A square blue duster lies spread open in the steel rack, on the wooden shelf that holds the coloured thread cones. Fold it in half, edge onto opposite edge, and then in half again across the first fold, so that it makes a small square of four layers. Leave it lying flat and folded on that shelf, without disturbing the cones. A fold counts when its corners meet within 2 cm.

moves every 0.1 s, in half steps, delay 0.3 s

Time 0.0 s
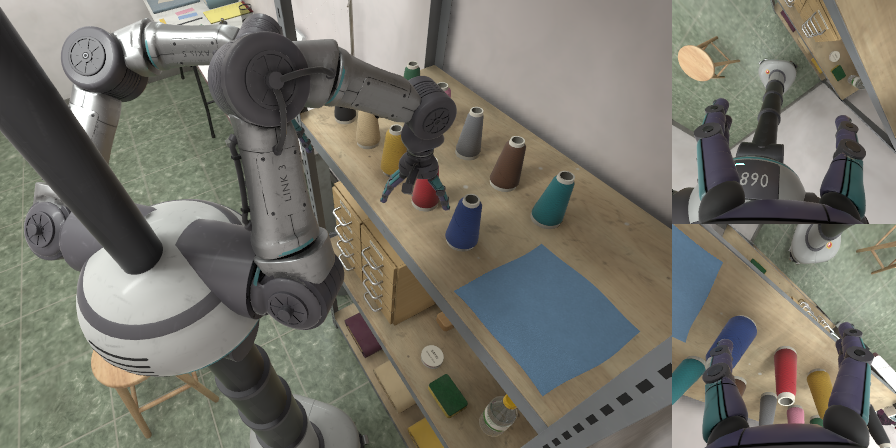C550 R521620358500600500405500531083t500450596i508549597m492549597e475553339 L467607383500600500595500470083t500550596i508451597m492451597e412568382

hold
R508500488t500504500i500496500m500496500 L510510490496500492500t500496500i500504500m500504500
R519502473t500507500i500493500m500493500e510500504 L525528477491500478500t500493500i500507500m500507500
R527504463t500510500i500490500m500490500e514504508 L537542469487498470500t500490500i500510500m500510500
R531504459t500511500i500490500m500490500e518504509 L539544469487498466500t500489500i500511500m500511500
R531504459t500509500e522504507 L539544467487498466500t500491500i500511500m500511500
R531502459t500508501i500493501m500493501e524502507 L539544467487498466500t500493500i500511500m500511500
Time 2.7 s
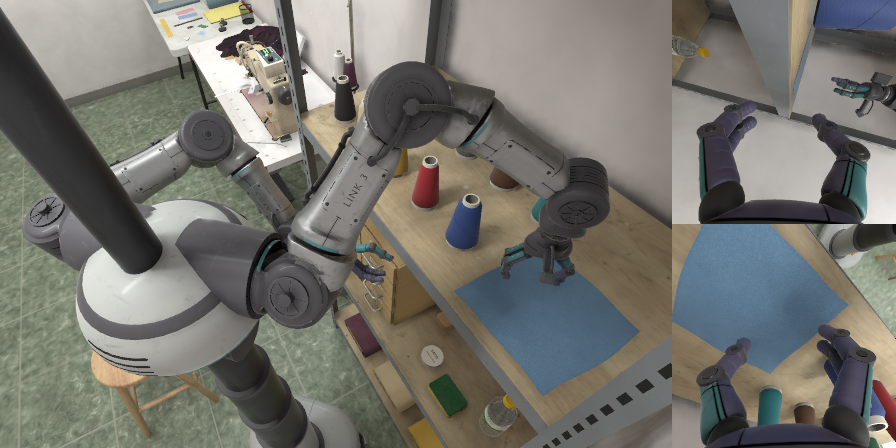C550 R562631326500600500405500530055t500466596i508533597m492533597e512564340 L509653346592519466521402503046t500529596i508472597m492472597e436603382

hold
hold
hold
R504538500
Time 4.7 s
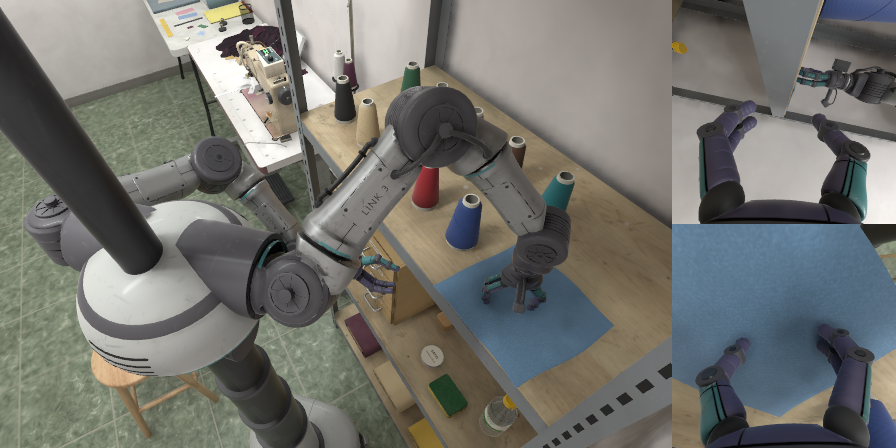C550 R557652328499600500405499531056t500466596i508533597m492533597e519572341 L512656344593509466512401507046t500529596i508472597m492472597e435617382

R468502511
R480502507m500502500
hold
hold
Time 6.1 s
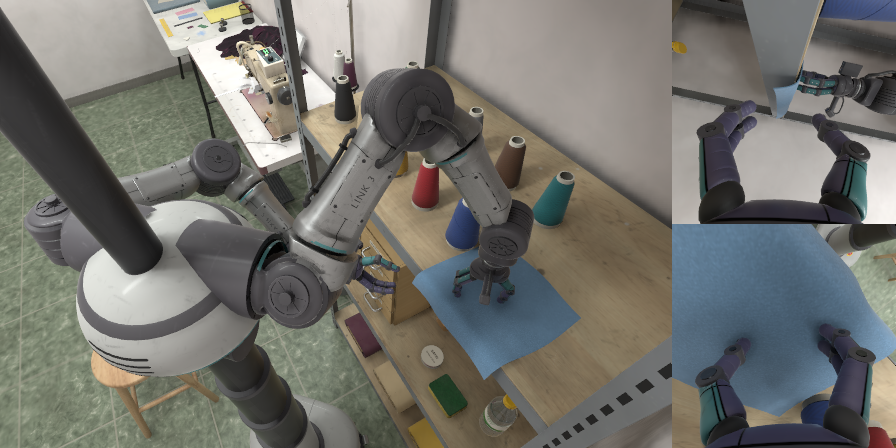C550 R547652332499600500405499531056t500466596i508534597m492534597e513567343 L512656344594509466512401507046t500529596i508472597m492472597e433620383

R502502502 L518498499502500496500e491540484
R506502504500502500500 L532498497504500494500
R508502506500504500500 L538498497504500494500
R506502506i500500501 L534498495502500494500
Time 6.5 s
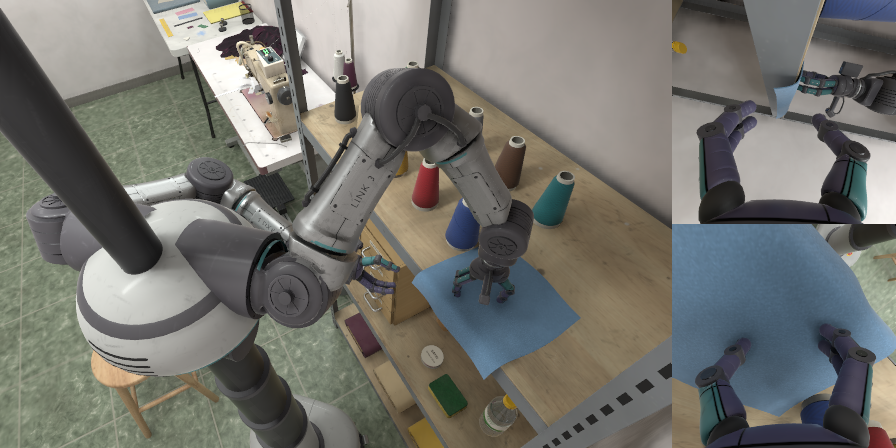C550 R547652332499600500405499531056t500466596i508534597m492534597e513567343 L512656344594509466512401506046t500529596i508472597m492472597e427632383

R504502504500502500500m500499500 L528498493
Rt500499500 L522498493
Ri500499500m500498500 L522498495
L518498495
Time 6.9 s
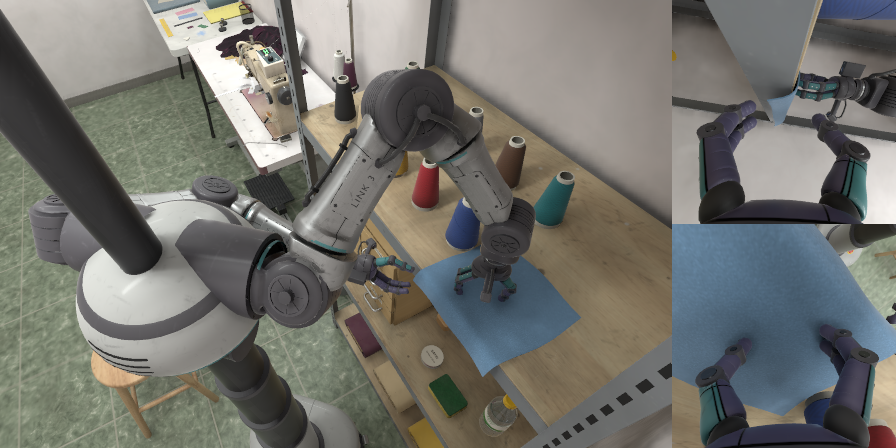C550 R548652333499600500405499532056t500467596i508534596m492535597e513568344 L519656343594506466508400504046t500529596i508472597m492472597e429637377

Rt500499501m500498500 L510498496
Rm500498500 L504498498
Rt500498501
hold
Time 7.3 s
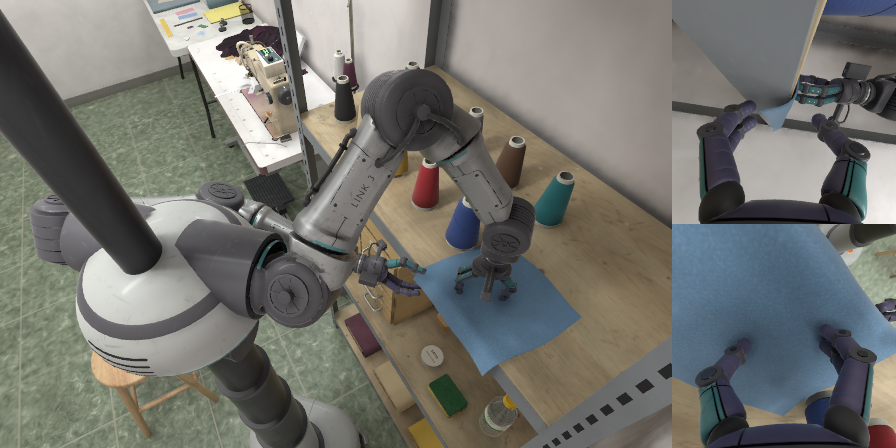C550 R548652333499600500405499533056t500467596i508534597m492534596e513568344 L524655342594506466508400504046t500529596i508472597m492472597e433636373

Rt500498500 L500500500504500500500t500497500i500502500m500502500
L498502496516500495500t500495500i500505500m500505500
Rm500500501 L496502494528502491500t500495500
Rt500498500 L498504494534502489500t500495500i500505500m500505500
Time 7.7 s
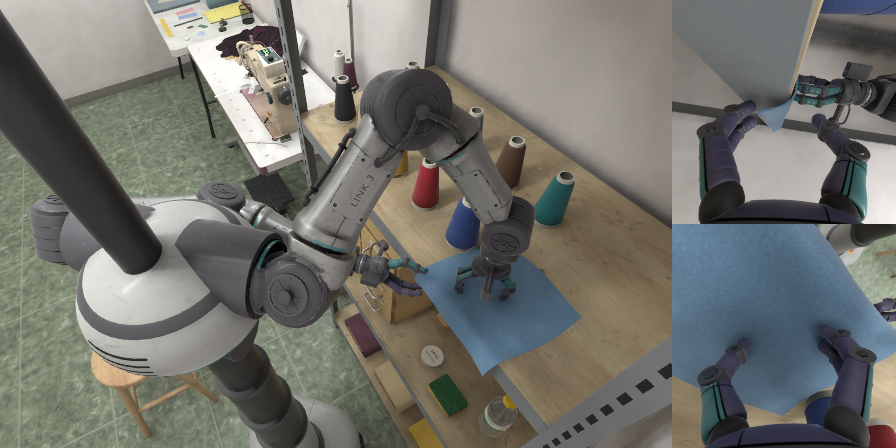C550 R548652333500600500405500533055t500467596i508533597m492533596e513568344 L524655341594506466507400504046t500529596i508472597m492472597e434636373

L498506496534502491500t500495500i500505500m500505500
L498508498534504491500t500495500i500505500m500505500
L498508498534504489500t500495499i500504499m500504499e500500500
L500506500534504489500t500500501i500501500m500501500e498508496
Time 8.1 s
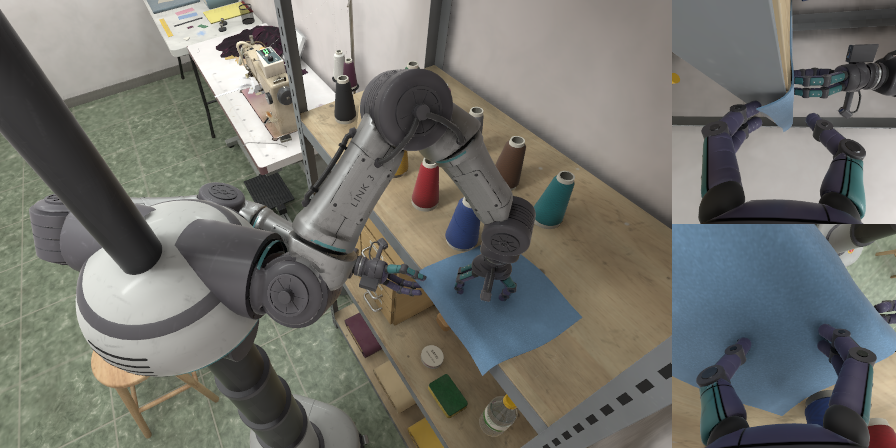C550 R548652333499600500405499533056t500466596i508533597m492533597e513568344 L523656340594507466501401483035t500524596i508477597m492477597e433637373

L500506500532502489500t500499500i500502500m500502500
L500506498532502489500t500489497i500509498m500509498e496510496
L500502498532504489500t500499500i500501500m500501500e496508496
L500498498530504491500
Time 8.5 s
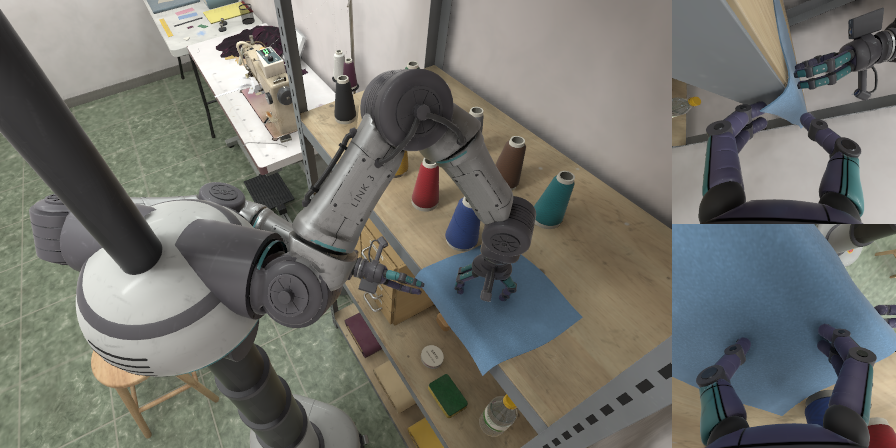C550 R548652333499600500405499533056t500466596i508533597m492533597e513568344 L523657340594509466493409459027t500520596i508481596m492481596e433637373

Rm500500499 L500494498524502493500
L500488498514502494500
L500482500502500500500
Rt500499499 L502480500486498506500
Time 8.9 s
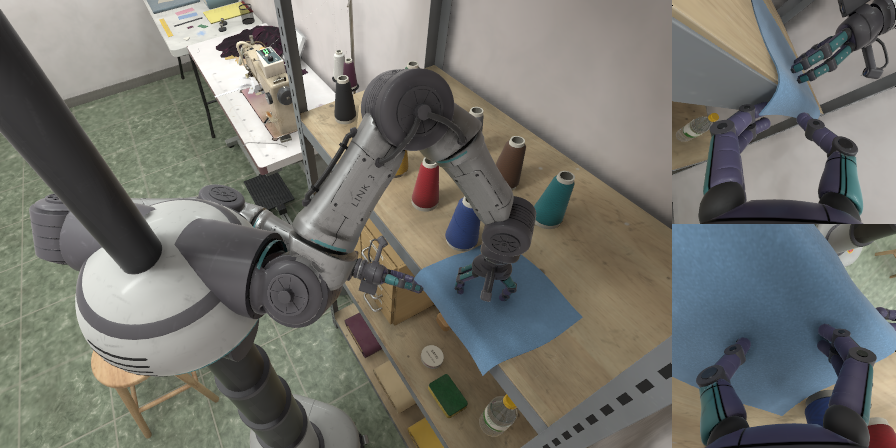C550 R548652333499600500405499533056t500466596i508533597m492533597e513568344 L523657340594510466486422439024t500518596i508483596m492483596e433637373

L504480502476498509500
Rm500500501 L504484502472498509500
Rt500499500 L502488504474496509500
Li500499501
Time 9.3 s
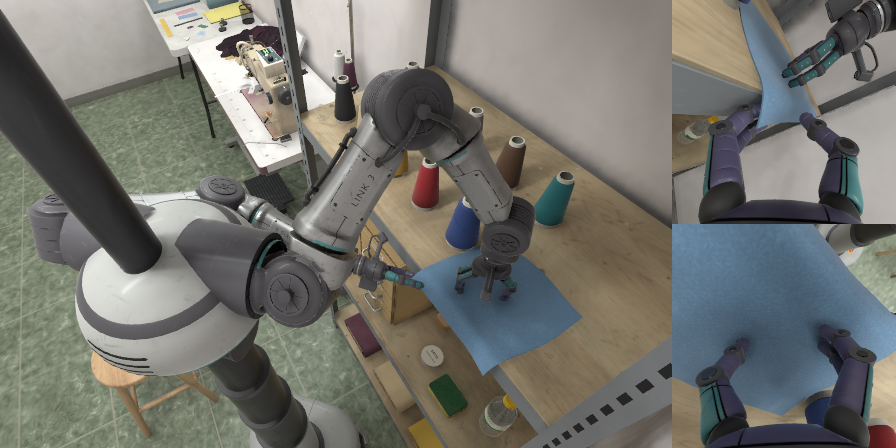C550 R548652333499600500405499533056t500466596i508533596m492533596e513568344 L523654340594510466487419442025t500519596i508482596m492482597e434634375

Ri500501501 L502498502496500502500
Li500498501
Rt500500501
L502500500i500497501
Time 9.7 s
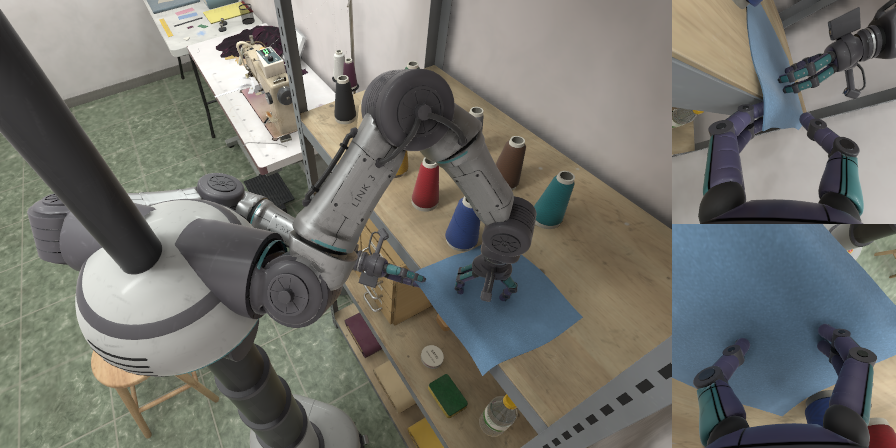C550 R548652333499600500405499533056t500465595i508533596m492533597e513568344 L523652340594510466492412454025t500519596i508483596m492482597e434633375

hold
Ri500501500 Lt500498500i500501500m500502500
L502502500496500502500t500495500i500504500m500505500
Rt500501500m500501500 L504502500494498502500
L504504500494498502500t500495500i500504500m500504500
L502504502494500502500t500495500i500504500m500505500
L502504502494500502500t500495500i500504500
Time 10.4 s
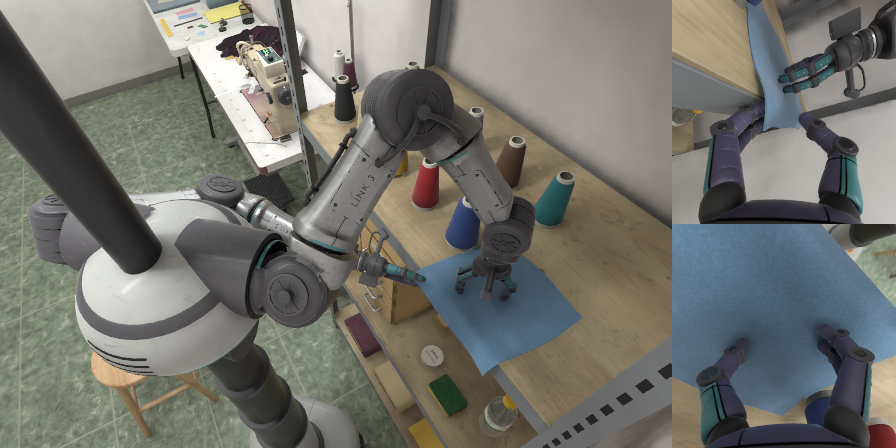C550 R548652333499600500405499533056t500466596i508533597m492533597e513568344 L523652340593510466493411455022t500517596i508484596m492484597e434634375

L502504502494500504500t500495500i500504500m500505500
L502506502494500504500t500495500i500504501m500505500
L502506502494500502500t500495500i500503501m500505500
L500504502t500495500i500503501m500505500
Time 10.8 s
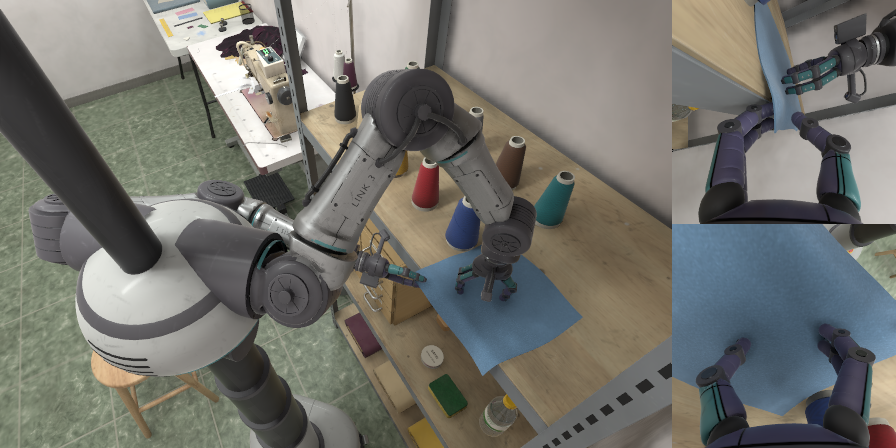C550 R549652333499600500405499533056t500466596i508533597m492533597e513568344 L524653341594509466494409459010t500511596i508490596m492489597e433636374

L500504502t500495500i500504501m500505500
Lt500495500i500504501m500505500
Lt500493499i500505500m500506499
Lt500498499i500506500m500507499
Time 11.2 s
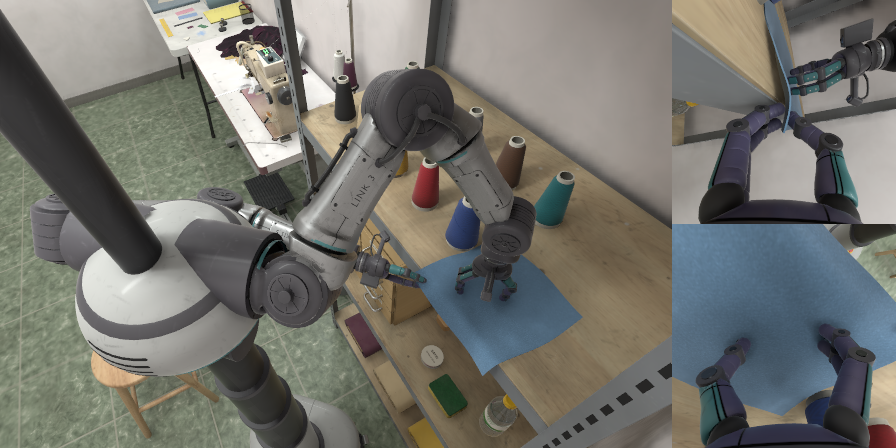C550 R548652333499600500405499533056t500466596i508533597m492533597e513568344 L524654341593509466496407463000t500506596i508495596m492494597e432639373

Lt500493497i500504498m500505498
Lt500479487i500515491m500516491
Rt500501500 Lt500468474i500524482m500524483
Lt500466466i500528477m500527478
Lt500468468
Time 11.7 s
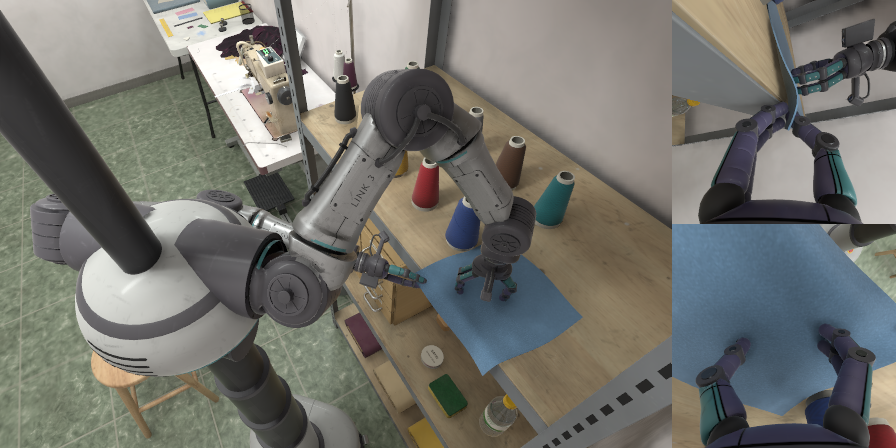C550 R548652333499600500405499533056t500466596i508533597m492533597e513568344 L524655341593509466496407463000t500507598i508498598m492497598e432640372

Lt500470470i500526479m500524481
Ri500500499 Lt500474478i500522485m500520486
Lt500479486i500517490m500514491
R498492496506506500500t500503500i500497500m500497500 Lt500482489i500515492m500512493
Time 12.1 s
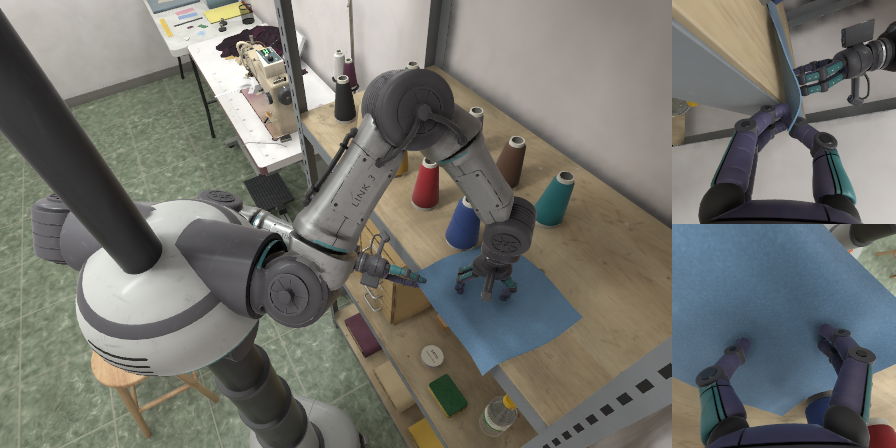C550 R549652333499600500405499533056t500466596i508534597m492534597e513568344 L524654341593509466496407463000t500503596i508499597m492500596e432640372

R496476488516518503500t500507500i500494500m500493500
R495468482522526505500t500510500i500494501m500490500 Lt500481488
R493474476524528507500i500494500m500495500 Lt500478484i500518489m500515490
R491482474524528507500i500495500m500495500 Lm500516490
R489490472524528507500t500499500i500495500m500496500 Lt500480487i500516491m500514492
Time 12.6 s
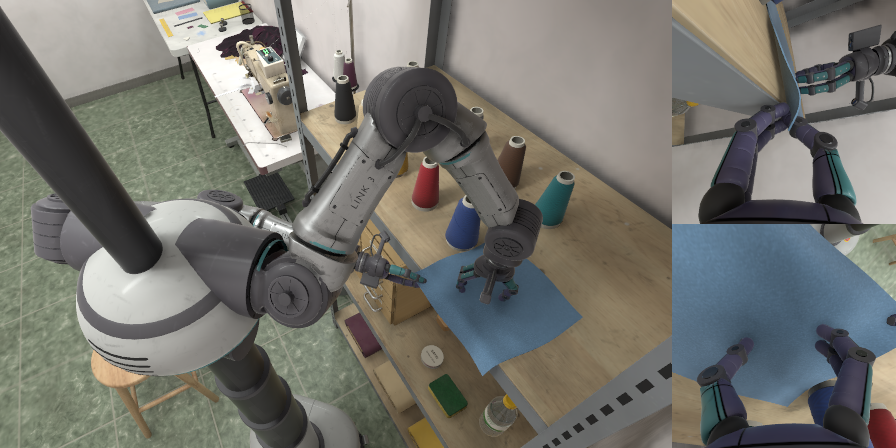C550 R548648331498600509410494542046t500472596i508529596m492528597e513564339 L524654341593509466496407463000t500504597i508498597m492499597e432640372

R489494470522528505500t500501500i500496500 Li500515491m500513492
R487496468522530507500t500508498i500495499m500495499e510494456 Li500516491
R487496470524530507500t500522494i500486497m500486497e511500466 Li500516490m500514491
R489496470524528505500t500503500i500497500m500498500e513504474 Lt500479486i500517490
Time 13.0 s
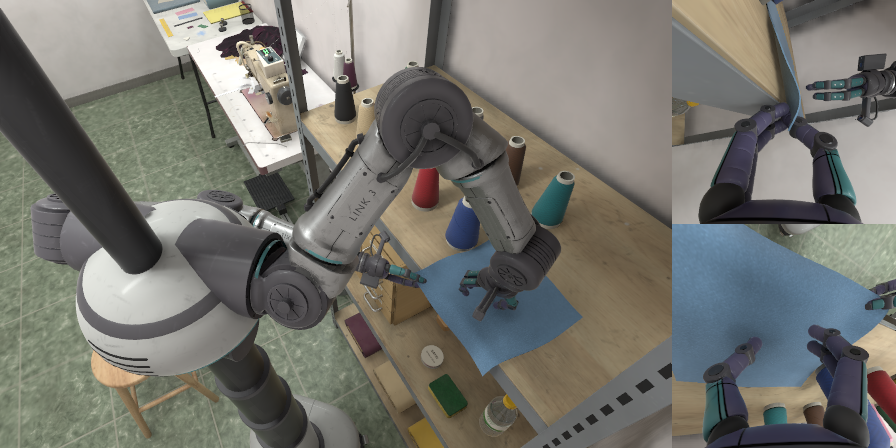C550 R546646326497597525419483556038t500475596i508524597m492524597e515561331 L524654341593509466496407463000t500504597i508498597m492499597e432640372

R489496470524528505500t500494502i500503501m500503501e515506477 Lm500515491
R487496470524528507500t500488503e515508479 Lt500478485
R487496470524528507500e517512479 Lt500478484i500518489m500516490
R487496470522528505500e519514481 Lt500477483i500519488
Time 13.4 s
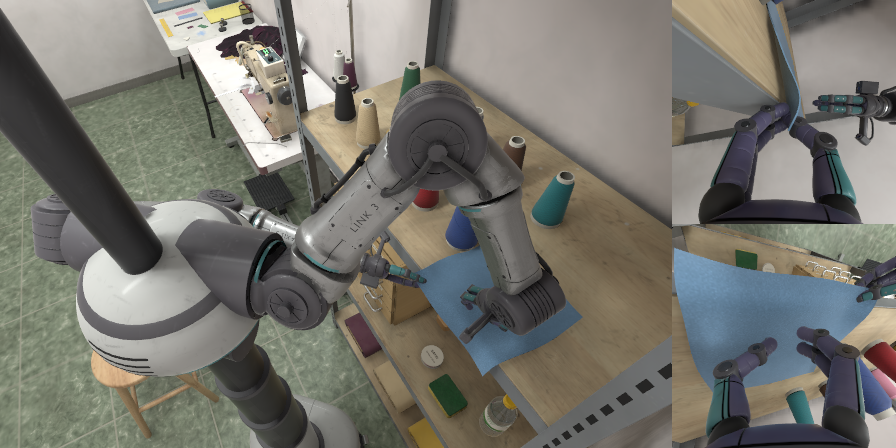C550 R544645320500591542434469568018t500487594i508516596m492516596e517561323 L524654341593509466496407463000t500503597i508498597m492499596e432639372

R489496470522528505500e521516481 Lm500517489
R489496470524528507500e525520479 Lt500476482
R487496472524528507500e525524479 Li500520487
R487498472524528507500e527528477 Lt500475481m500518488
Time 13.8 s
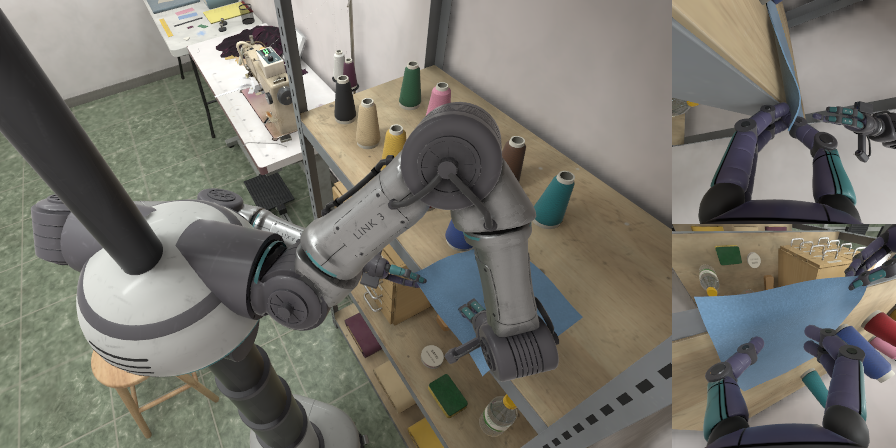C550 R541644313507583556450454574033t500477596i508522597m492522597e521563319 L524654341593509466496407463000t500503597i508498597m492499596e432639373

R489502474524528505500e527532475 Lt500475480i500521486
R491506476524528505500e529538475 Lm500519487
R493510478524528507500e529540475 Lt500474480
R495512482522528507500e525542477
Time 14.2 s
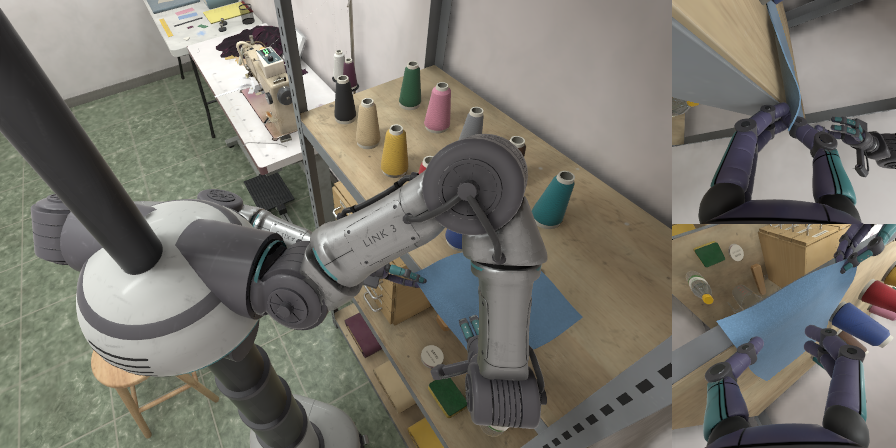C550 R539643307516572567468439573034t500477596i508522597m492522597e526568314 L524654341593509466496407463000t500503597i508499597m492499596e432639372

R496512486522530505500e521540475 Lt500478484i500518489m500516490
R496512488524530505500 Lt500477484
R496516490524528507500 Lt500477483i500519488m500517489
R496518490524528507500e515542475
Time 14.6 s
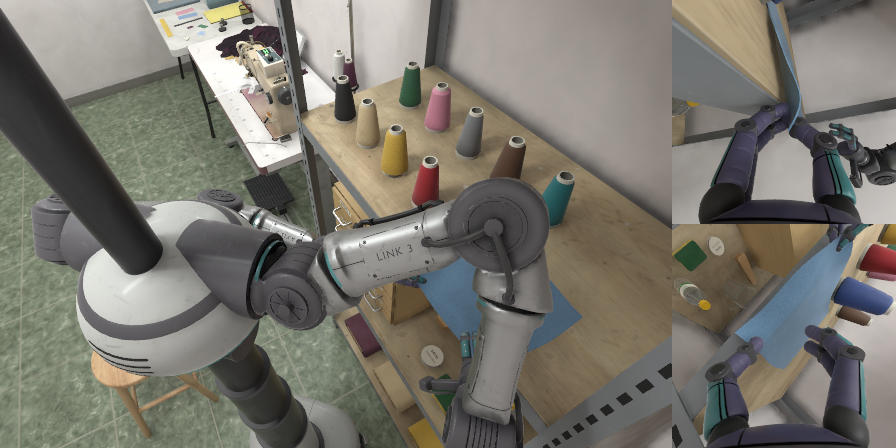C550 R538645303528561574486426566034t500477596i508522597m492522597e532577309 L524655341593509466496407463000t500503597i508499597m492499596e432639373

R498518492524528505500e515546479
R498520492524528505500 Lt500481488i500515491m500513492
R498520492524528507500
R498520492524528507500
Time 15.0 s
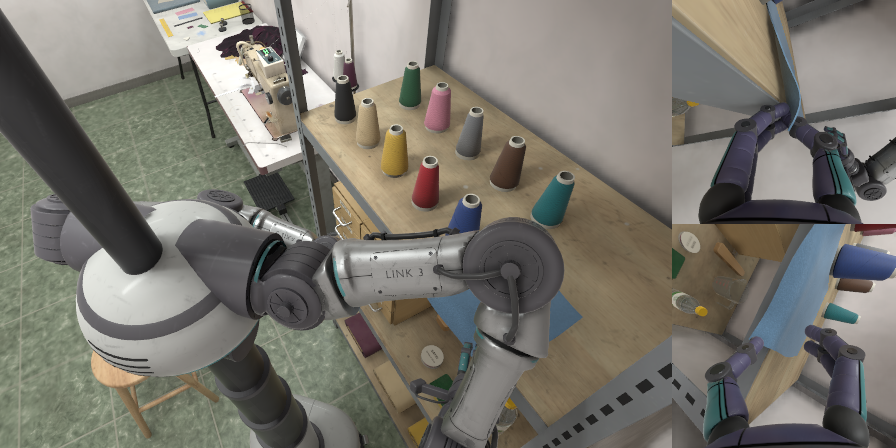C550 R537648301542549576502416553034t500477596i508522597m492522597e535585303 L524655341593509466496407463000t500503597i508499597m492499596e432639372

R498520492522528505500 Lt500480487i500516491m500514492
R498520492522530505500 Lt500479486i500517490
R498516494518522505500 Lm500515491
R498508498510510502500 Lt500478485i500518489
